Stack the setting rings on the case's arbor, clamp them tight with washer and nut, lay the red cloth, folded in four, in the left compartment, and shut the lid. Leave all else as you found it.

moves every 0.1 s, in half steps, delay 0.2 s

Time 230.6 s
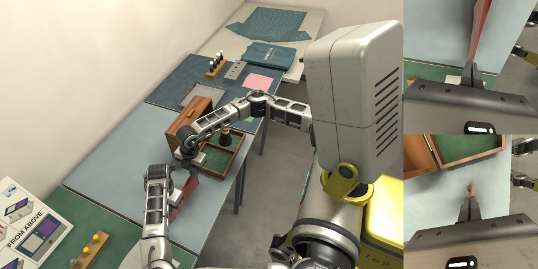C547 R479696386500600500588500452002e542639421 L459696350500600499588500452002e469639279

hold
hold
hold
hold
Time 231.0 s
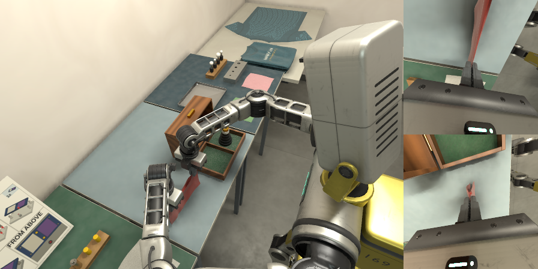C547 R479696386500600500588500452002e542639421 L459696350500600499588500452002e469639279

hold
hold
hold
R504506499502500500500 L503506497502500502500
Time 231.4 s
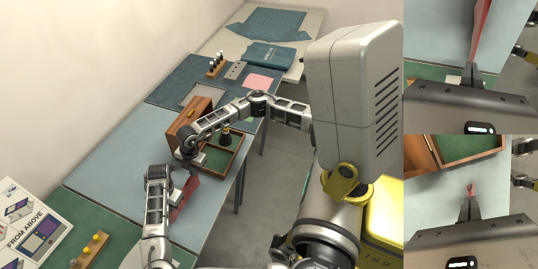C547 R479696386500600500588500452002e542639421 L459696350500600499588500452002e469639279

R511512496503500503500 L507512495503500505500
R516516493505498507500 L512516492505500507500e499502485
R516518493506500510500 L516518491504500509500e499500477
R516518493506500510500 L516518491504500509500
